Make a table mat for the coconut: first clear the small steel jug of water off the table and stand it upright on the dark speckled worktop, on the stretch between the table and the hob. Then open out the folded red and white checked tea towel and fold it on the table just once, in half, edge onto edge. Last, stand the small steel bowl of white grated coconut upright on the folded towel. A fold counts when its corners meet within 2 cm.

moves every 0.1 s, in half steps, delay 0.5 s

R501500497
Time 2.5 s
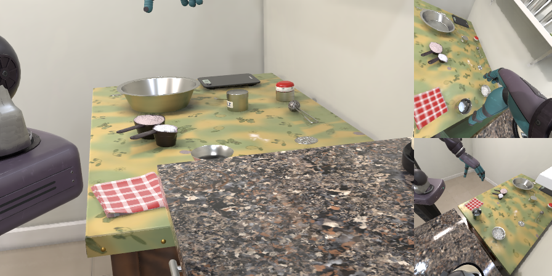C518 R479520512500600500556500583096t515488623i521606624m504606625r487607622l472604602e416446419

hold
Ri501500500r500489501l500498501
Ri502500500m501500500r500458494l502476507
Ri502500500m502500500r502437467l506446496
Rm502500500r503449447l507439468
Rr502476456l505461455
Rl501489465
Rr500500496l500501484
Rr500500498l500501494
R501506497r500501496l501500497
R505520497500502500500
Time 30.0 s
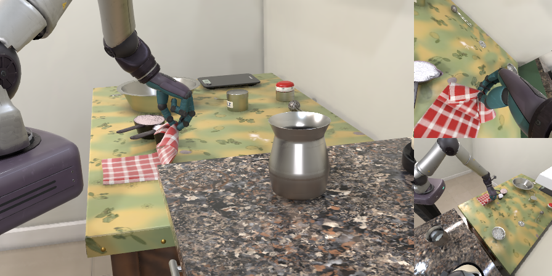C518 R477596562499600499598501520000t516543623i523556624m507555624r490543556l478542551e456482489

R555548505e521550512
R544540504501500497500e517546512
R528526503
R515514500
R506504499
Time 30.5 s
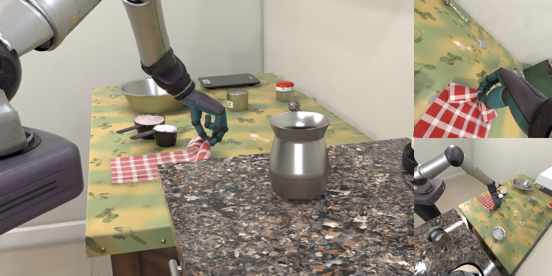C518 R495608565499600499598501519000t516543623i523556624m507555624r490543556l478542551e465494492

hold
hold
hold
hold
Rt500506498i500496499m499498499r500500501
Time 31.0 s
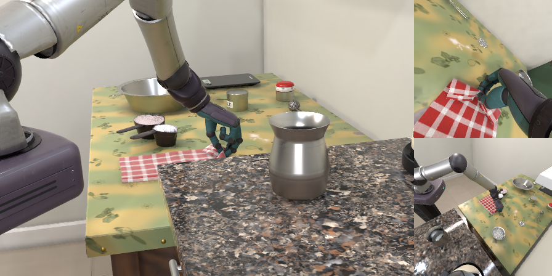C518 R503615566500600500598500519000t516543623i523556624m507555624r490543556l478542551e468502494

Rt499495500i500503500m500505500r500498504l500499501
Rt499484502i501512501m500514501r500497508l501499504
Rt499480502i500514501m500516501r500499505l501498505
Rr500500503
Ri500505500r500500502
Rr500499503l500500502
Rr500500502
Rr500500502l500500502
hold
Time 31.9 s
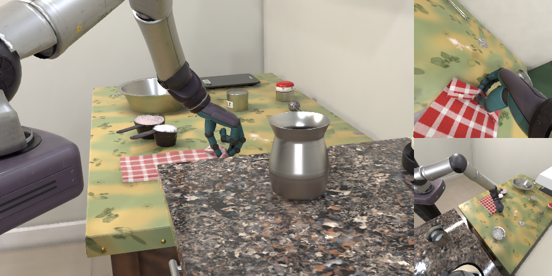C518 R503615566500600500598500519021t515530624i524566625m506566625r490541562l479541555e468502494

hold
Rl500499501
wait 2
R513498499
R528496503
R547496507
R559490508
R559472508
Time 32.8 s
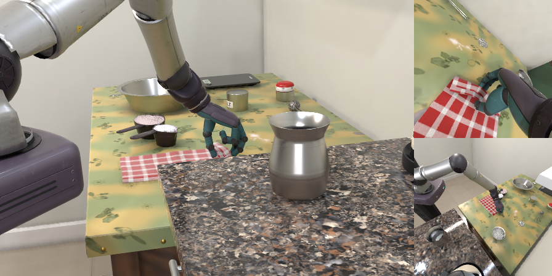C518 R503615567500600500598500519034t515522624i524571625m506571625r490540566l478539559e468502494

R547448507
R518424505500504500500e505470482
R482412504500510500500e492456486
R435428503500518500500
R399452505500526500500
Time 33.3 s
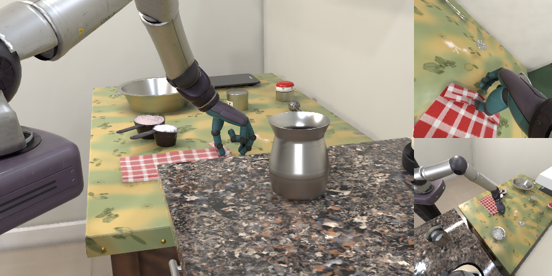C518 R509614568500600500598500519034t515522624i524571625m506571625r490540566l478539559e470505493

R373474506500530500500
R364484505500532500500
R363494503500534500500e436500538
R363504503500534500500e438514542
R366520504498534501500e439528544
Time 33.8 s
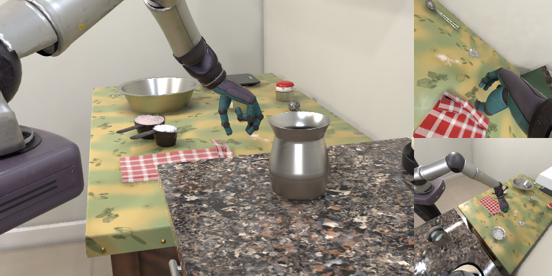C518 R511600569500600500599500514034t515522624i524571625m506572625r490540566l478539559e470498491

R367530504498534501500e437540549
R370540505500534500500e435550550
R374548503499532498500e434560548
R380550502499530498500
R391548502500528500500
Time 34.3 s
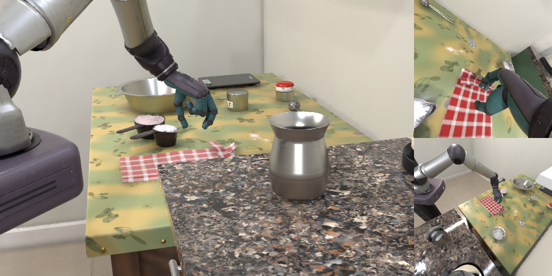C518 R483597571500600501599500490034t515522624i524571625m506572625r490540566l478539559e456495498

R417536501500522500500
R443524500500516500500
R471512498
hold
hold
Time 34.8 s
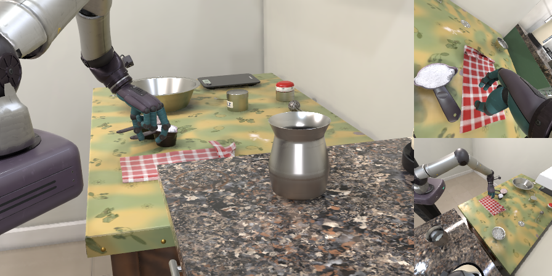C518 R455606572501600500594499466034t515522624i524571625m506572625r490540566l478539559e443505507

hold
R498506501
R495514503
R494522505
R493522503
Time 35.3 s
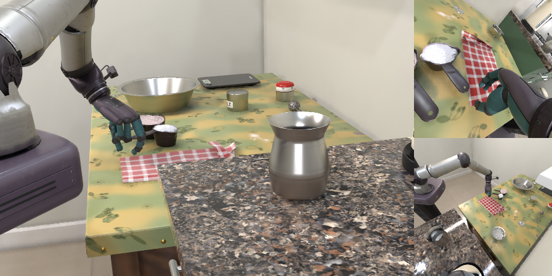C518 R443611573501600500590499456034t515522624i524571625m506572625r490540566l478539559e435511511

R495514503
hold
hold
hold
R501500497
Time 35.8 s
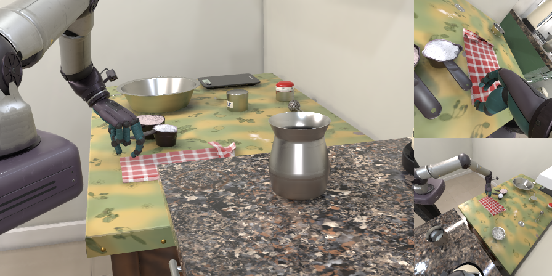C518 R442614573501600500590499456034t515522624i524571625m506572625r490540566l478539559e434514512

R501502497
R501504497
R501506497
R501506497
R501506497
R501498497
hold
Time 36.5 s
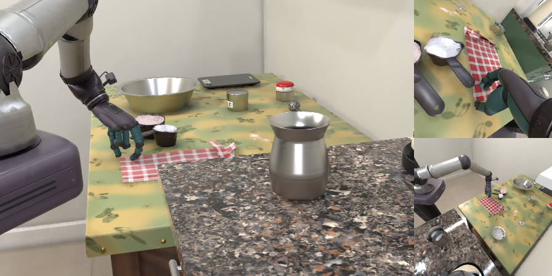C518 R441616574501600500590499456034t515522624i524571625m506572625r490540566l478539559e433516512

hold
Rm501500501
hold
hold
hold
R499500498
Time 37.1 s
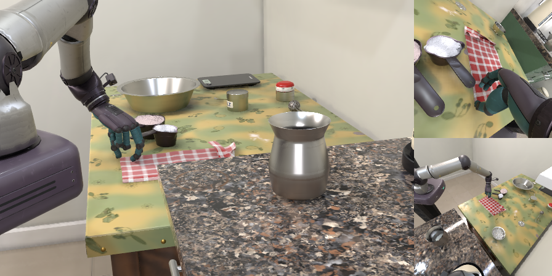C518 R442617574501600500590499456034t515522624i524571625m506571625r490540566l478539559e433516512

Rt500502500m500499500
Rt500507499i500497500m499496499r500500499l501500499
R499502498t501513497i500494499m499493498r500500497l501500497
Rt501514497i499492499m499492498
Rr500500497
Rt500504499r500500497l501501497
Rt500499501i500499500
Rt499496502m501500501r500500497
Rt499495502i501501501r500500497l500501498
R501500497r499501498l499501499
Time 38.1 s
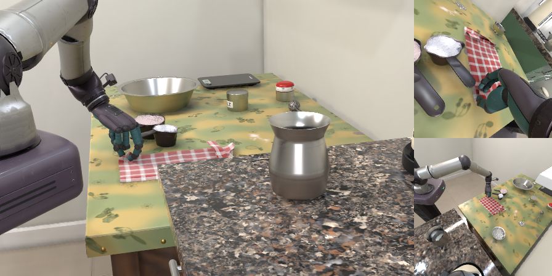C518 R442617574501600500590499456014t516535622i523565625m506563624r490540564l479539557e433516512

Rr499501500
Rt500498500m500501500r500500502l500500502
Rt500498501m500501501r500499507l501498507
Rt500504500i500499500m500499500r500499505l501499505
Rt501510498i500496499m499496499r500501500l500500501
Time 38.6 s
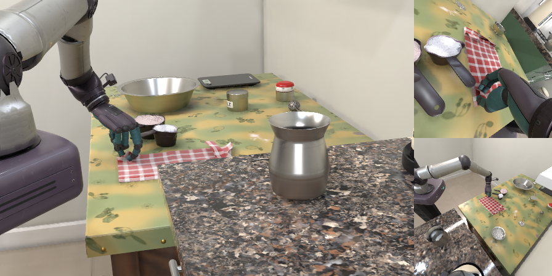C518 R441617574501600500590499456013t515534623i523563625m506562624r491540559l479540553e433516512

R501500497t501512496i499494498m499494498r500500497l500500497
Rt501510496r500500497l501500497
Rt500505498i500496499m500496499r500500497l501501498
Ri500498500l501501498
R501500497r500500497l500500498
Rt500504499i499497500r500501497l500500498
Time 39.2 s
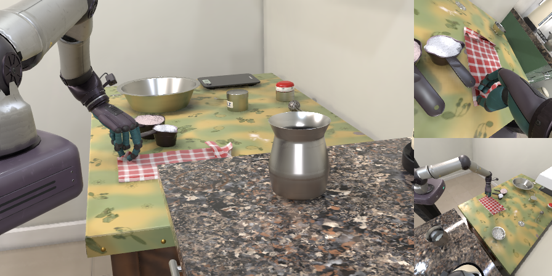C518 R442617574501600500590499456010t516536623i523562625m506561624r490540564l479540558e433516512

R499502498m500497499l500500498
R499502498t500505499r500501498l500501498
Ri500497499r500501498
Rt500506498m500497499l500501499
Ri500496499r499501499
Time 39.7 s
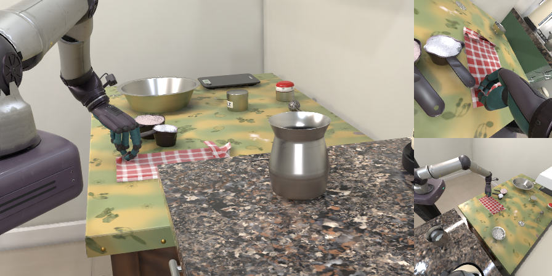C518 R442617574501600500590499456000t516543621i523558624m506557623r490540560l479540554e433516512

Rm500496499r499501499
R499500498
hold
Rt500507498
R501502497
Ri499496499
Rm500496498
hold
Rt500508497i500495498
hold
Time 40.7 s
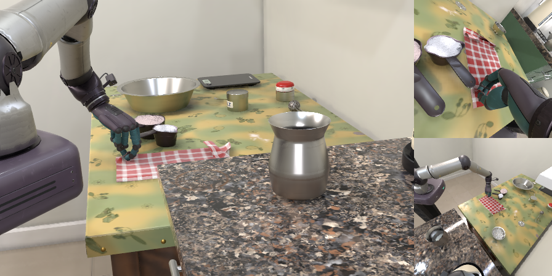C518 R442617574501600500590499456000t516543622i523557624m506556624r490543556l478541551e433516512

R501498497
R500494496i499496499
R499488494
R500474491
R500458487
R502456486
R502462486
R500476491
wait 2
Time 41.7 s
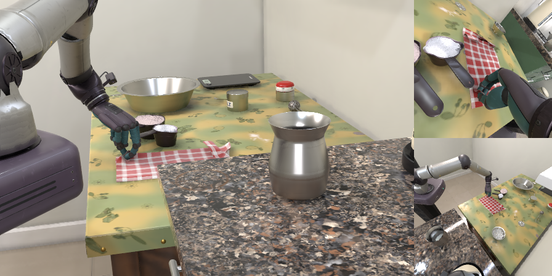C518 R442615573501600500590499456000t516542622i523557625m506556624r490543556l478541551e433514512

hold
hold
hold
R500490487500504500500
R501480473500510500500
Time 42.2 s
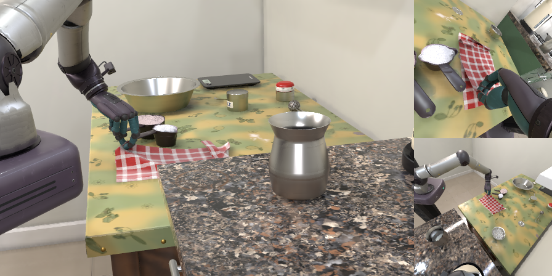C518 R442609571501600500590499456000t516542622i523557625m506556624r490543556l478541551e434508510

R502460451501522502500
R501444431501532502500e527440472
R500430414500540500500e533426461
R500422403500544500500
R500418399498546501500
R499420397498546501500
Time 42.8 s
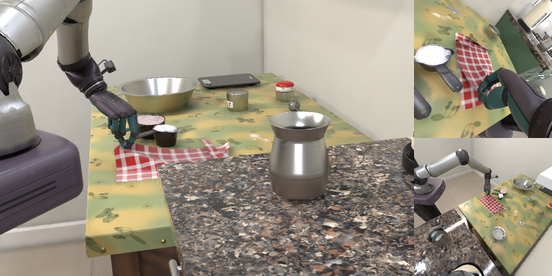C518 R442607569501600500588499453000t516542622i523557625m506556624r490543556l478541551e435506510

R501436396498546501500
R505458396498548501500e505432449
R511494400498546501500e490450463
R515528407498544501500e479466479
R518552415500542500500e475484494
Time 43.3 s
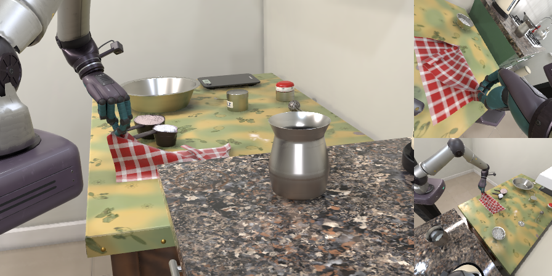C518 R442592551500600501570500429000t516542622i523556625m506556624r490543556l478541551e441490501

R521562420500540500500e481496502
R521566422500540500500e480504509
R521568420501538502500e480508514
R519568421501538502500e481514515
R520568423500538500500m499495498e487518519
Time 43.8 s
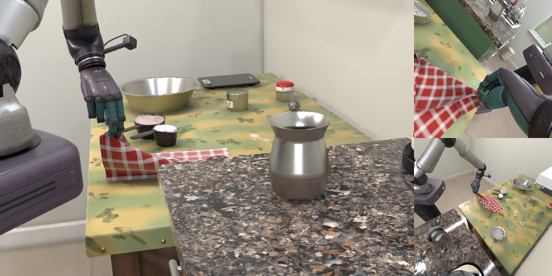C518 R443589530500600500543500410000t515542622i523556625m506556624r490543556l478541551e441477492

R520566423500538500500e496524520
R519562427500536500500e503526521
R516550440501528502500e499524518
R510536456500520500500e494520516
R505520473e492512510
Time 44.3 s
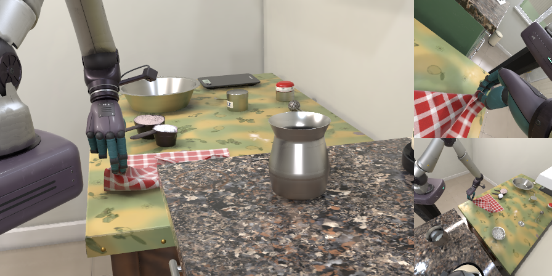C518 R448603514500600500515500401000t515542622i523556624m506556624r490543556l478541551e437477493

Re494506507
R502502495
hold
hold
hold
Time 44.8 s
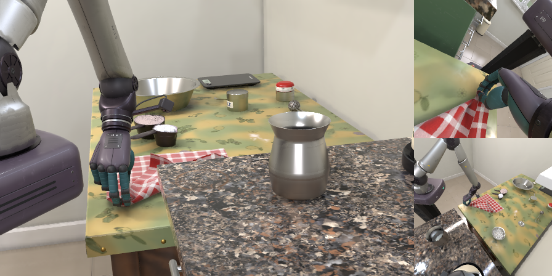C518 R451615501500600500493500400000t515542622i523556624m506555624r490543556l478541551e436482497

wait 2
Rt501505498i500498499m500498499r500500501l500500501
Rt501494501i500505501m501506501r501498503l501499503
Rt500483502i501513501m501513501r500498505l501498507
Rt500480502i501514501m501515501r500498508
Rm500510501
Ri500504500r500500504l500500502
Rt500498500r500500502l500500502
hold
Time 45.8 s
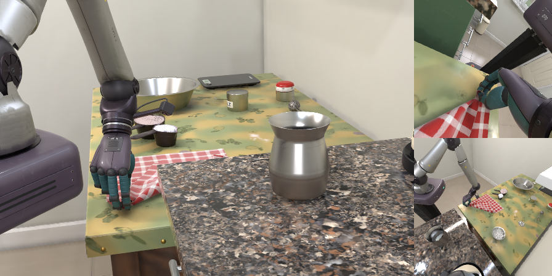C518 R451615500500600500493500400000t515542622i523557625m506556624r490542557l478541552e435483498

Rr500500501
hold
hold
R496498486e492496497
R493496475e483492497
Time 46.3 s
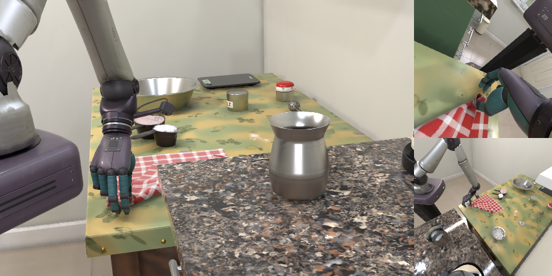C518 R451615500500600500493500400033t515522624i524571625m506571625r490540565l479539559e435483498

R487492458e471486494
R484486446e461480492
R481470445e449468484
R484452457e440460475
R494436487500494500500e431458470
R502430523500486500500e440464470
R512438565500478500500e458482484
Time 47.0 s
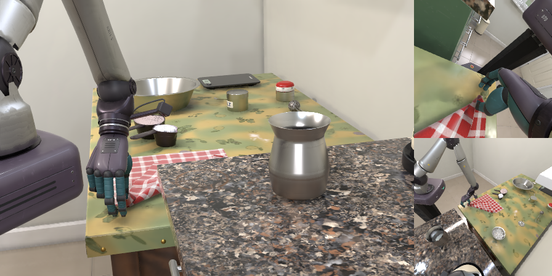C518 R450615496500600500493500400033t515522624i524571625m506571625r490540566l479539560e433481497

R520456596500470500500
R526470614498466501500
R526478620498462501500
R526486620500462500500
R525496621502462499500
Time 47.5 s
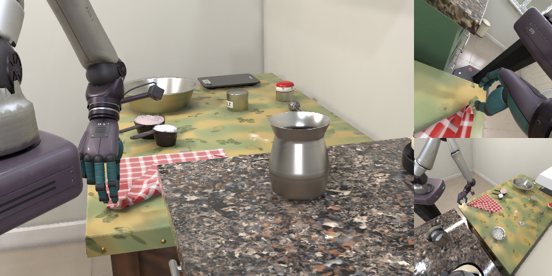C518 R448604493500600501497501400033t515522624i524571625m506571625r490540566l479539560e420474492

R525506621502462499500
R525516621500462500500
R526524620500462500500
R527532615502464499500
R525534607502466499500
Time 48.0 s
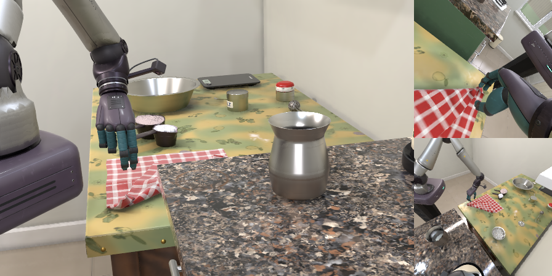C518 R453598517499600500523500403033t515522624i524571625m506571625r490540566l479539560e417477495

R522532596502470499500
R515524572502476499500
R511516548502482499500
R505506524
R502502510
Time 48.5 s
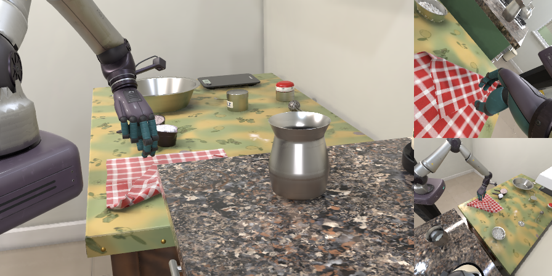C518 R458602543499600499549499413033t515522624i524571625m506571625r490540566l479539560e418491504

hold
hold
hold
R503506501
R506516504
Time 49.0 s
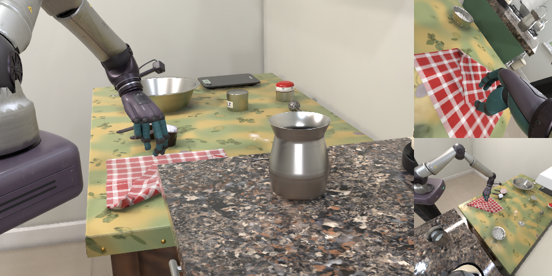C518 R461607556500600499561499421033t515522624i524571625m506571625r490540566l479539560e419502510

R509532509
R509542511
R508542507
R503534503
R502520499
hold
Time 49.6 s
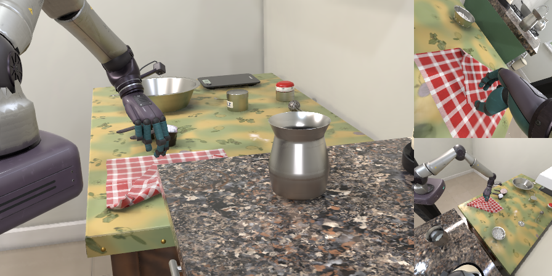C518 R461608558500600500561500421033t515522624i524571625m506571625r490540566l479539560e419504510

hold
hold
hold
R499500498
R499504498
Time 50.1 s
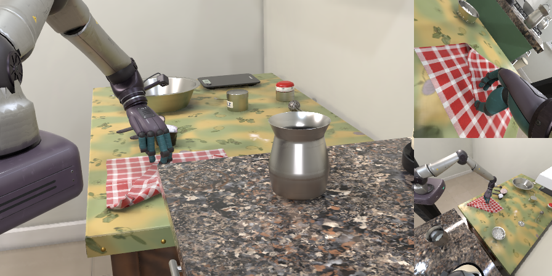C518 R463616559500600499561499421033t515522624i524571625m506571625r490540566l479539560e421511512

R499506498
R501508497
R501498497
Rm500501500
hold
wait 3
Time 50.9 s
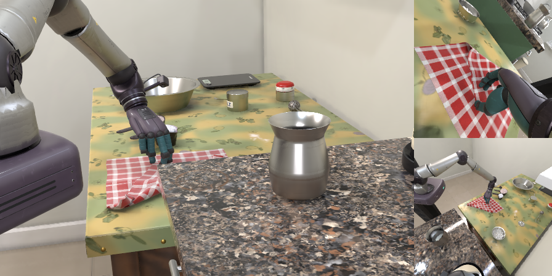C518 R463617559500600499561499421033t515522624i524571625m506571625r490540566l479539560e421512513

hold
R499500498
Rm500499500
R499502498t500506499i500497499m500497499r500500499l500500499
Rt501511498i499494499m500495499r500500497l500500497
Rt501514497i499493499m500494498l501500497
R501500497t501511498i499494499m500495499r500500497
Rt500507498i500495499m500495499r500500497l501501498
R501500497t500503500m500497500l501500498
Rt499499501i500499501m500499501r500500497l500500498
Rt499496502m500501501r500500497l500500498
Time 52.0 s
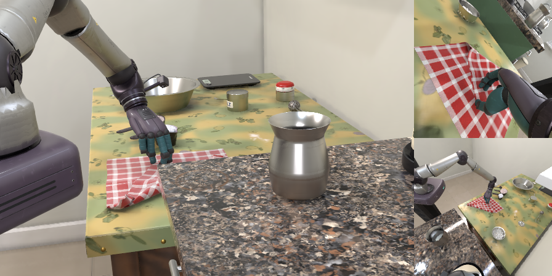C518 R463617559500600499561499421026t515527623i524569625m506569624r490540565l478539559e421512513

R501500497r500501498l500500498
Rm500500501l500501499
Rt500498501r500502501
Rt500500501i501500500m500499500r500501502l500500502
Rt501505499i500497500m500497499l500500501
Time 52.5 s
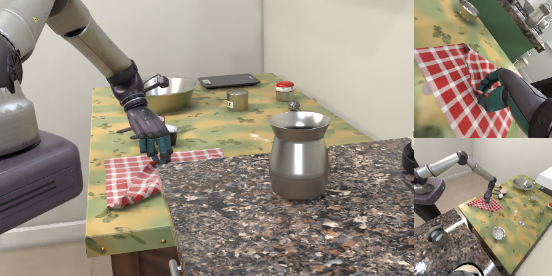C518 R463617559500600499561499421009t516538621i523562624m506562623r490540561l479540555e421512513

Rt501511497i500495499m500494498r500500499l500500499
R499500498i499494499r500500497
Rt500507498m500496499l500501498
R499500498t500504499i500497500m500497500r499501498l500501498
Rt500504499r499501498
Rt501505498i500496499m500497499
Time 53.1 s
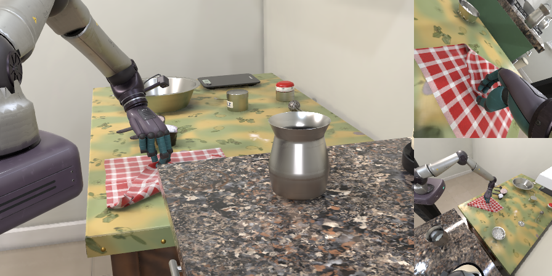C518 R463617559500600499561499421011t515535624i523561624m506562624r490541560l478540555e421512513

Rt501506498i500496499r500501499
Rm500497499
Ri499496499
hold
Ri499495499m499497499
Rt500507498
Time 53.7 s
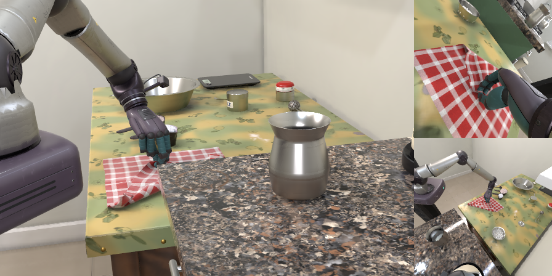C518 R463617559500600499561499421000t516543622i523556624m506555623r490543556l478542551e421512513

hold
Rm500497499
Rt501508497i499495498
Rm500496499
R501498497
R501494497
R502488495
R505476491
R508460490
R510454489
R508460490
R506474493
hold
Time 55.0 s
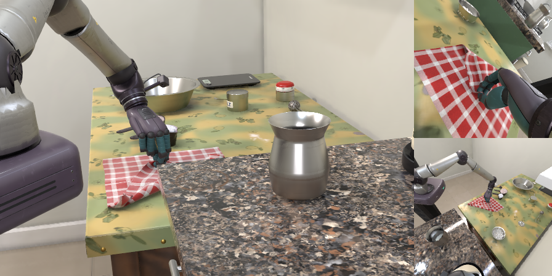C518 R463616559500600499561499421000t516543622i523555625m506554624r490543556l478542551e421512512

hold
hold
hold
hold
hold
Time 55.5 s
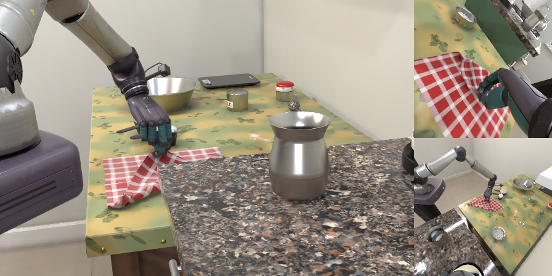C518 R464609557500600500561500421000t516543622i523555625m506554624r490543556l478542551e421505511

R507488490
R516476482500498500500
R532454465500496500500
R546436452500492500500
R555420442500492500500
R560414435500490500500
R565418431500490500500
